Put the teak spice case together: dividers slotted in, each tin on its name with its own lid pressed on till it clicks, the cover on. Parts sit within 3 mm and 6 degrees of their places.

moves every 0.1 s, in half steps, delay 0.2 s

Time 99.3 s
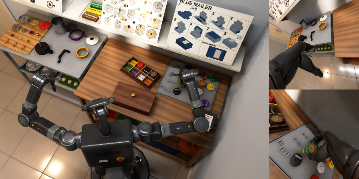C561 R570841462500600499513500599043t514516624i524573626m506575625r490542556l478542551e586819367 L358812440500600500510500401096t515512623i521394624m504394625r487393622l472396602e322823382

R391492543500492500500e472508585
R393492543500494500500e466506587
R391494543500494500500
R393496543500492500500
R393496543500492500500
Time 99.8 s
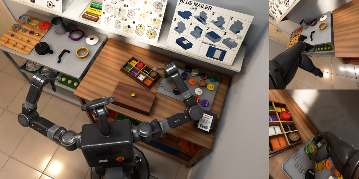C561 R544839474500600500507500600043t514516624i524573626m506575625r490542556l478542551e580822388 L358812440500600500510500401096t515512623i521394624m504394625r487393622l472396602e322823382

R393498543500494500500
R393498541502494500500
R393498541502492500500e434496572
R393500543502492500500e430492568
R395502543500494500500
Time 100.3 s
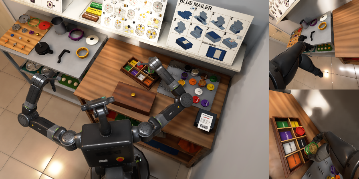C561 R515839486500600500501500600043t514516624i524573626m506575625r490542556l478542551e563823413 L358812440500600500510500401096t515512623i521394624m504394625r487393622l472396602e321823382

R393504543500494500500
R393506543502494502500
R397508541502494502500
R409512535502494500500
R431518526
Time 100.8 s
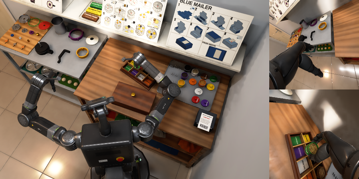C561 R488841498500600500495500600043t514516624i524573626m506575625r490542556l478542551e543822428 L357812440500600500510500401096t515512623i521394624m504394625r487393622l472396602e321823382

R462528515
R490528504
hold
R502502498
Rt502516498r499501500
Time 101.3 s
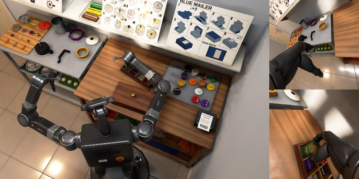C561 R476846503500600500493500600043t514516624i524573626m506575625r490542556l478542551e536824431 L357812440500600500510500401096t515512623i521394624m504394625r487393622l472396602e321823382

hold
R502498498
hold
R504498496
R506498496
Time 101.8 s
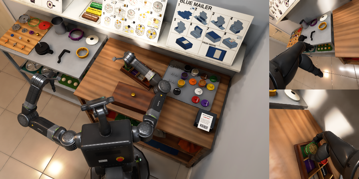C561 R476847503500600500493500600043t515516624i524573626m506575625r490543556l478542551e536825431 L357812440500600500510500401096t515512623i521394624m504394625r487393622l472396602e321823382

hold
R504498498
Re500494500
hold
hold
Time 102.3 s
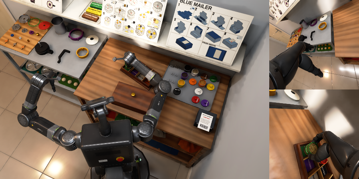C561 R476847503500600500493500600043t515516624i524573626m506575625r490543556l478542551e536824431 L357812440500600500510500401096t515512623i521394624m504394625r487393622l472396602e321823382

R500512496
R498530496
R498542498
R498540498
R500528498
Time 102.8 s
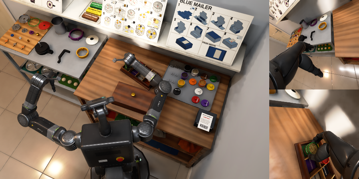C561 R476852503500600500493500600043t515516624i524573626m506575625r490543556l478542551e537827430 L357812440500600500510500401096t515512623i521394624m504394625r487393622l472396602e321823382

hold
R502500498
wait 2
Rt500510499i500495499m500495499
R502496498t500502500i500499500m500499500
Rt500499500i500501500m500501500
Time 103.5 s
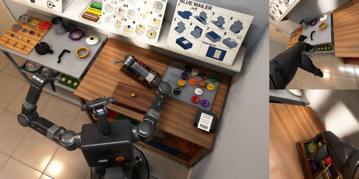C561 R476856503500600500493500600043t515516624i524573626m506575625r490543556l478542551e537829430 L357812440500600500510500401096t515512623i521394624m504394625r487393622l472396602e321823382

R502492498t500499500i500502500m500501500
R504476496t500498500i500502500m500502500
R512462492t500498500i500502500m500503500
R540460483500498500500t500494500i499509500m500507500r500499502l500499501
R571470472498496500500t500495500m500507500r501497503l501498505
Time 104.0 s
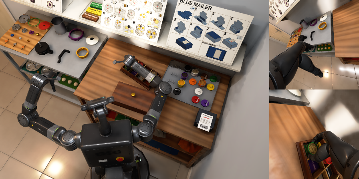C561 R476853503500600500493500600048t515514625i524576626m506577625r490543556l478542551e538827430 L357812440500600500510500401096t515512623i521394624m504394625r487393622l472396602e321823382

R597476463500494500500t500497500r500499505l500499503e579494458
R607484457500494500500r500499503l501498505e588496446
R611488457500494500500r500500502l500500503e588498438
R609490457498494502500r500501504l500500502
R609494457498494500500r500501504l500500502
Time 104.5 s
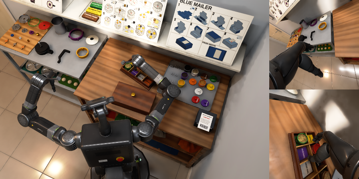C561 R496847495500600501489500599060t515509625i523584626m506584625r490541561l478540556e556826419 L358812440500600500510500401096t515512623i521394624m504394625r487393622l472396602e321823382

R609494457500494500500
R609496455500494500500r500500502
R611496455498494500500r500499501l501500501
R609498457498492500500
R607500457500494500500r500499501
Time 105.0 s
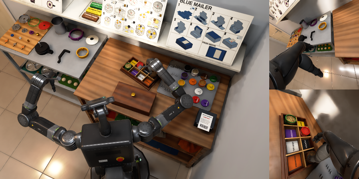C561 R523846484500600500484500599060t515509625i523584626m506584625r490542565l478540558e574826400 L358812440500600500510500401096t515512623i521394624m504394625r487393622l472396602e321823382

R609500457500494500500l500499501
R609500457500494500500
R611504457500494500500
R609506455500494500500
R607508457500494500500
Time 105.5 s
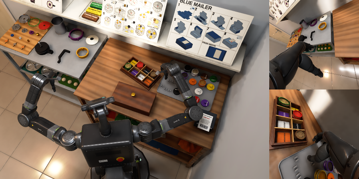C561 R550847473500600500478500598060t515509625i523584626m506584625r490540566l478539560e583823379 L358812440500600500510500401096t515512623i521394624m504394625r487393622l472396602e321823382

R601512459500494500500
R583518466
R559518476500496500500
R530512487
R512504492
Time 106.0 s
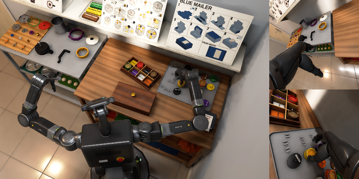C561 R574850464500600500474500597060t515509625i523584626m506584625r490540566l478539560e586819365 L358812440500600500510500401096t515512623i521394624m504394625r487393622l472396602e321823382

hold
hold
hold
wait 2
R494496500
hold
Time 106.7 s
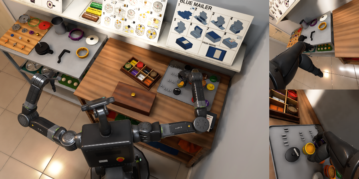C561 R577852462500600500473500596060t515509625i523584626m506584625r490540566l478539560e586818364 L358812440500600500510500401096t515512623i521394624m504394625r487393622l472396602e322823382

hold
hold
R498510498
R496522498
R496528498
R498524498
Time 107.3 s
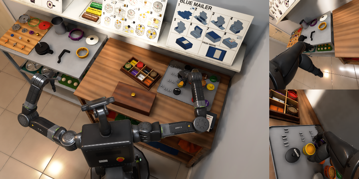C561 R576853463500600500473500596060t515509625i523584626m506584625r490540566l478539560e586818364 L358812440500600500510500401096t515512623i521394624m504394625r487393622l472396602e322823382

R500516498
hold
hold
hold
Rt500504500i500496500m500495500
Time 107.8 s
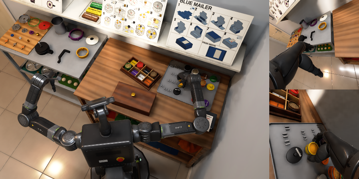C561 R576858463500600500473500596060t515509625i523584626m506584625r490540566l478539560e586818363 L358812440500600500510500401096t515512623i521394624m504394625r487393622l472396602e322823382

hold
Rt500504500m500495500
Rt500504500i500495500m500495500
Rt500504500m500495500
Rt500504500i500495500m500495500
Rt500499500i500494500m500499500
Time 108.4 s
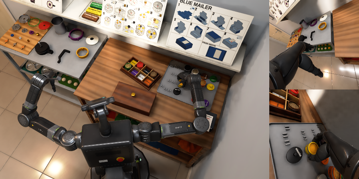C561 R576858463500600500473500596048t515514625i523578626m506577626r490540566l478539560e586818363 L358812440500600500510500401096t515512623i521394624m504394625r487393622l472396602e322823382

Rt500499500i500494500
Rt500502499i500499499m500498499
Rt501509499i500498499m500496499r500500499l501500499
Rt501515498i500496499m500494498r500500497l501500497
Rt501516498i500493499m500493498
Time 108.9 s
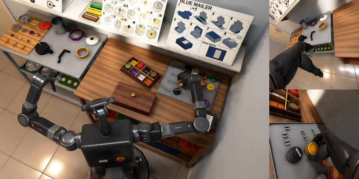C561 R576858463500600500473500596046t515514624i524574625m506575625r490540566l478539560e586818363 L358812440500600500510500401096t515512623i521394624m504394625r487393622l472396602e322823382

Ri499493499m500492498r500500497l501500497
R496492498t500515498i499492499r500500497l501501497
R488470504
R476446511500502500500r500500497l500500498
R449436527500504500500t501515498r500500497l500500498
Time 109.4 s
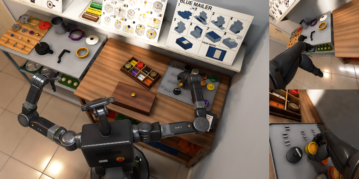C561 R575856463500600500473500596043t515516624i524574625m506575625r490540561l479540555e586818363 L358812440500600500510500401096t515512623i521394624m504394625r487393622l472396602e322823382

R425440542500506500500
R407452551500506498500e482520586
R402462555500506498500r500501498l500501498e476512585
R398470555500506500500e467508593
R400476555500506500500
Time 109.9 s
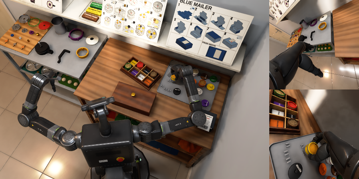C561 R558844474500600500477500597043t515516624i524573626m506575625r490540558l479540553e583822380 L358812440500600500510500401096t515512623i521394624m504394625r487393622l472396602e322823382

R400482555500506500500r499501499l500501499
R398484555502506500500
R396488557502506500500
R398490557502506500500t502516498r500502499
R400492555500506500500
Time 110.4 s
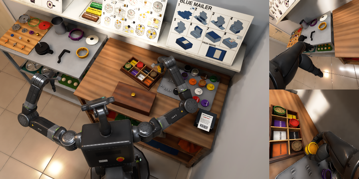C561 R533840488500600500483500598043t515516624i524573626m506575625r490541556l478541551e572824402 L358812440500600500510500401096t515512623i521394624m504394625r487393622l472396602e322823382

R398496555500506500500
R396498557502506500500e422488572
R398500557502508500500
R400502555502508500500
R400508555500506500500
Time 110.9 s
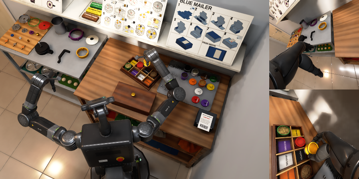C561 R508839503500600500488500599043t516516624i524574626m506575625r490543556l478542551e554822421 L358812440500600500510500401096t515512623i521394624m504394625r487393622l472396602e321823382

R409514551502506500500
R423518542502504500500
R453526525
R480532511
R498522502
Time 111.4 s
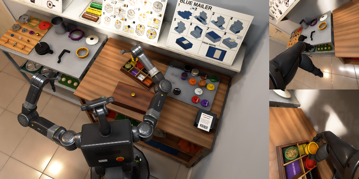C561 R488843515500600500492500600043t516516624i524574626m506575625r490543556l478542551e537821431 L357812440500600500510500401096t515512623i521394624m504394625r487393622l472396602e321823382

R502508498
hold
R502498498
hold
R500508498500502500500
R500524496
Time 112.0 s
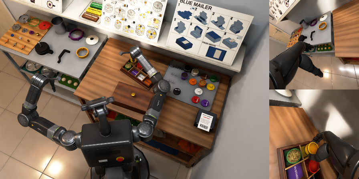C561 R487847516500600500492500600043t516516624i524574626m506575625r490543556l478542551e534824432 L357812440500600500510500401096t515512623i521394624m504394625r487393622l472396602e321823382

R502540496t500515497e508516496
R502544496
R502532496
hold
R502502498
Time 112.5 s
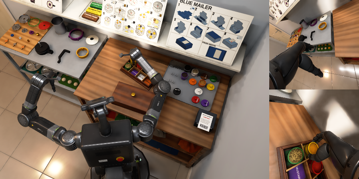C561 R486855515500600500493500600043t516516624i524574626m506575625r490543556l478542551e536827431 L357812440500600500510500401096t515512623i521394624m504394625r487393622l472396602e321823382

hold
hold
R502498498
Rt500511499i499494499m500494499
Rt500504500i500498500m500498500
R502496498t500499500i500501500m500501500
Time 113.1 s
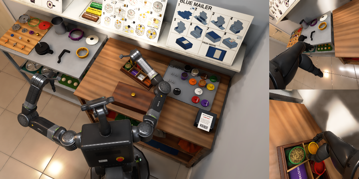C561 R486856515500600500493500600045t515515624i524574626m506575625r490543556l478542551e536828431 L357812440500600500510500401096t515512623i521394624m504394625r487393622l472396602e321823382

Rt500499500i500502500m500501500
R502492498t500498500i500502500m500502500
R504476496t500498500i500503500m500502500
R512462492t500495500i500507500m500506500r500499501l500499501
R539462479i500508500m500507500r500499502
R567472464r500498506l500499504
R589480451t500499500r500499504l501499504
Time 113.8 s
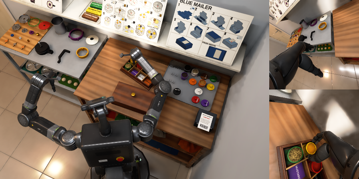C561 R489850514500600500493500600056t515510624i524582626m506581625r490542557l478541551e538825430 L357812440500600500510500401096t515512623i521394624m504394625r487393622l472396602e321823382

R600484445500502500500r500499507l501499506
R604488443e584500442
R602490445r500499504l500499504e578498440
R602492445l500500502e574498436
R602496447498502502500e568500434
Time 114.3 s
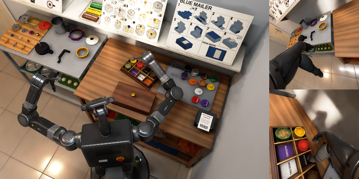C561 R513847501500600501494499600060t515509624i524584626m506584625r490540565l479539558e559826417 L358812440500600500510500401096t515512623i521394624m504394625r487393622l472396602e321823382

R602494447
R604494447
R604494447
R604496447500502500500
R601496449
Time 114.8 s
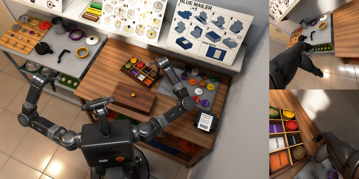C561 R538846488500600500495500600060t515509624i524584626m506584625r490540566l478539559e575826398 L358812440500600500510500401096t515512623i521394624m504394625r487393622l472396602e322823382

R603498449
R603498451498502500500
R603498451
R605500451
R605500453500502500500
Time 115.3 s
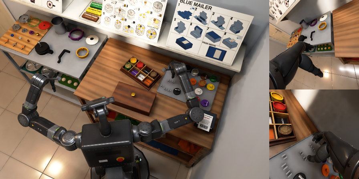C561 R564846475500600500497500600060t515509624i524584626m506584625r490540566l478539559e583823379 L358812440500600500510500401096t515512623i521394624m504394625r487393622l472396602e322823382

R605502455
R605502457
R607504459500502498500
R609506463
R611510471
